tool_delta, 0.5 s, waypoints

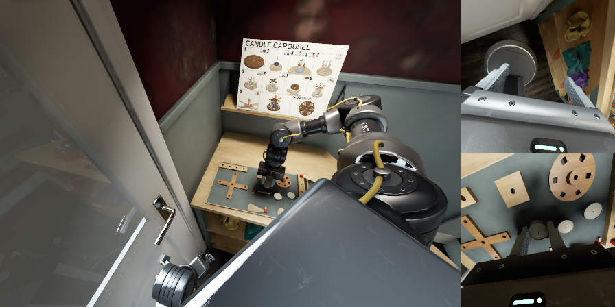R 178 678 444, 0 100 0, 95 0 -31, 36. L -111 688 91, 9 97 24, 72 -23 66, 110. Base. Head -38 47. Camera 748, 0 73 69, 100 0 0

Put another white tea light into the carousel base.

R472682496500500459464 L500500500 B500500500
